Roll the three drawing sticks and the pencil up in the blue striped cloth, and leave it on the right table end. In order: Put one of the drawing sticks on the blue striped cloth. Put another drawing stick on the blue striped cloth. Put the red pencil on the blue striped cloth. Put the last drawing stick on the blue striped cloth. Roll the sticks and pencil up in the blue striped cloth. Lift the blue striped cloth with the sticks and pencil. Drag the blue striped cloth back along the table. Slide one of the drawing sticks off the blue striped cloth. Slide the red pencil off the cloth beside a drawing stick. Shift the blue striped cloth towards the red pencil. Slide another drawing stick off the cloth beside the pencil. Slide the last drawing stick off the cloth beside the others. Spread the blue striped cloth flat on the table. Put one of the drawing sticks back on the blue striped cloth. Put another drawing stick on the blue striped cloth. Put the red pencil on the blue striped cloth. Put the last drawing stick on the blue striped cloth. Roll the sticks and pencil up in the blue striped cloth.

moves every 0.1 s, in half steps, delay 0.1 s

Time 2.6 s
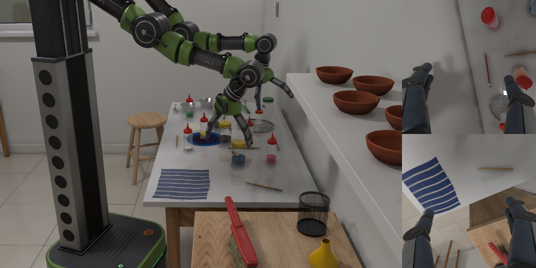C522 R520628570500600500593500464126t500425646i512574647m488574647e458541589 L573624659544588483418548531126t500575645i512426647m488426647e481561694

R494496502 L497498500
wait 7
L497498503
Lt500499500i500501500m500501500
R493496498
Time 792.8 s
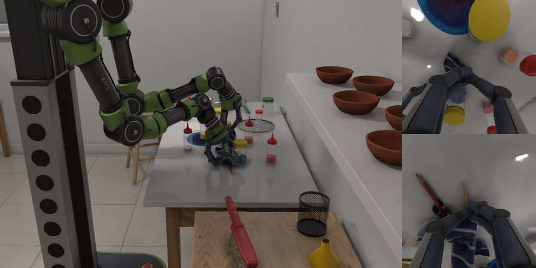C522 R512673621501600501404500529000t500495644i512505646m488505646e436615563 L529654659500600500591500541000t500503643i512497645m488494646e430621648

L497494500
L498490501
L497488503
L498486504500498500500
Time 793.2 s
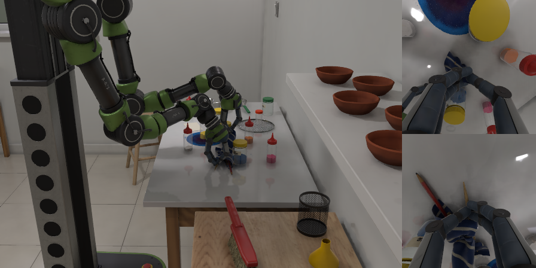C522 R513673621501600501404500529000t500495644i512505646m488505646e436615563 L529653659500600500591500541000t500503643i512497645m488494646e430621648

L497486503
L497484503
L497484503
L497482503
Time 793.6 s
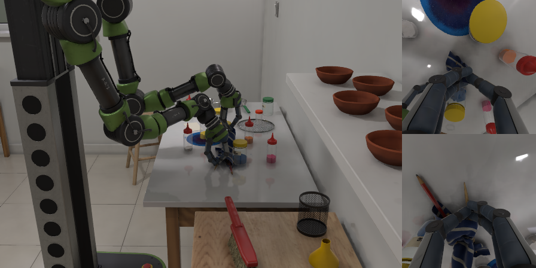C522 R513673621501600501404500529000t500495643i512505646m488505646e436615563 L528651660500600500591500542000t500503643i512497645m488494646e430621648

L497484503500498500500
L498484501
L498486501
L497484503
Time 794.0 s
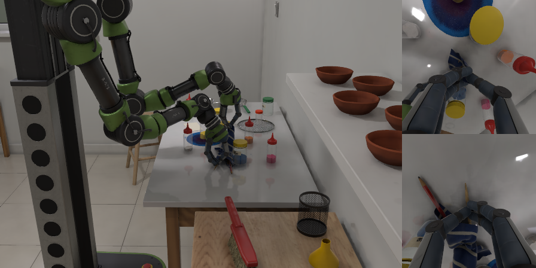C522 R512673621501600501404500529000t500495644i512505646m488504645e436615563 L528648660500600500590500543000t500503643i512497645m488494646e431621648

L497482503
L495482504
L498480504502498499500
L497482503
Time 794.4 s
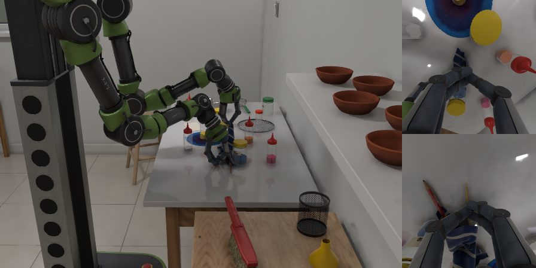C522 R513673621501600501404500529000t500495644i512505646m488504645e436615563 L528646661500600500590500543000t500503643i512497645m488494646e431621648

L498482501
L498482501
L497484503m500507497
L497484503500498500500
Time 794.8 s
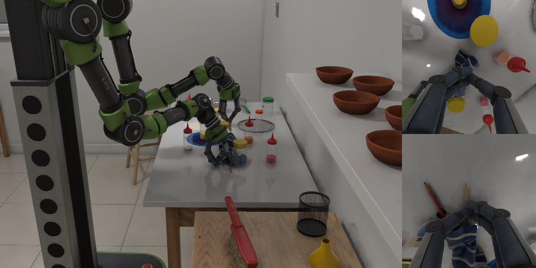C522 R513673621501600501404500529000t500495643i512505646m488504646e436615563 L527643661500600500590499544000t500503643i512497645m488496645e432621649

L496486501
L497488500
hold
hold
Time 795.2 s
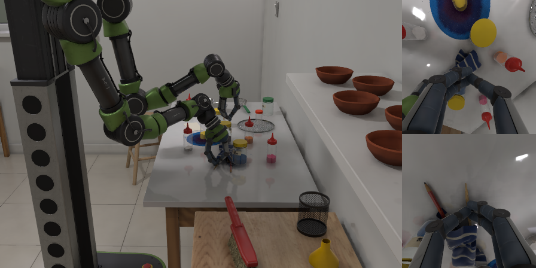C522 R513673621501600501404500529000t500495643i512505646m488504646e436615563 L527641662500600500590499544000t500503643i512497645m488496645e433621649

hold
hold
hold
hold
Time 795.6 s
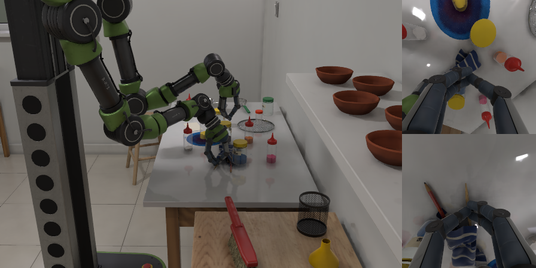C522 R513673621501600501404500529000t500495643i512505646m488504646e436615563 L527641662500600500590499544000t500503643i512497645m488496645e433621649

hold
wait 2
R494510492
R491508486
R489508478498498501500
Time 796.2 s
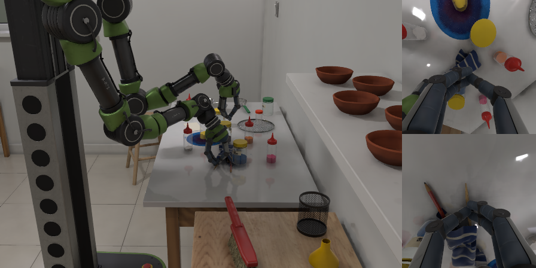C522 R513673621501600501404500529000t500495643i512505646m488504646e436615563 L527641662500600500590500544000t500503643i512497645m488496645e433621649

R486508470
R486510467
R486508465
R486508465
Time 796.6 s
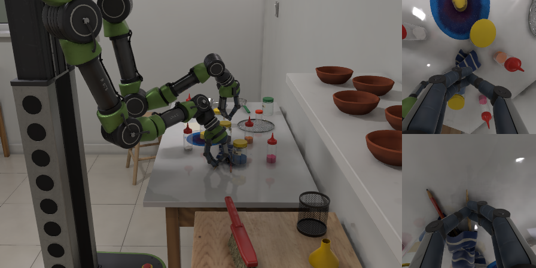C522 R511673618501600501404500528000t500495644i512505646m488504646e434616560 L527641662500600500590500544000t500503643i512497645m488496645e433621649

R486508465497500503500
R488508466
R488506466
R488506466
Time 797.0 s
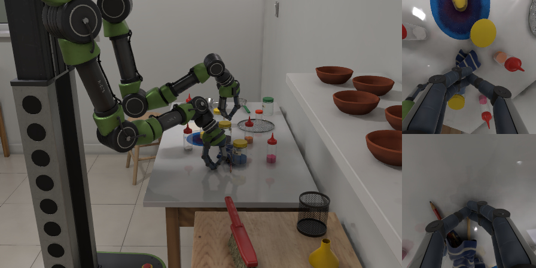C522 R510673613500600500404500528000t500495644i512505646m488504646e431618557 L527641662500600500590500544000t500503643i512497645m488496645e433621649

R487506469
R488506473
R491506479t500503499i500498499m500498499
R493506485t500504498i500497499m500497499
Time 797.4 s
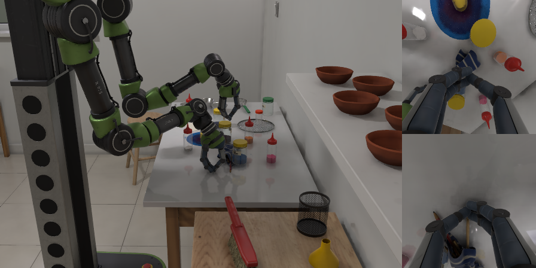C522 R508673608500600500404500528000t500495644i512504645m488503645e429619553 L527641662500600500590500544000t500503643i512497645m488496645e433621649

hold
Rt500505498i500496499m500496499
Rt500506497
Ri500495498m500495498
Rt500507497 Lt500493496i500507497m500507497
R498504494t500508496i500494497m500494497 L496498498t500487493i500511495m500512495
R498502494 L494496499t500485491i500513493m500513493
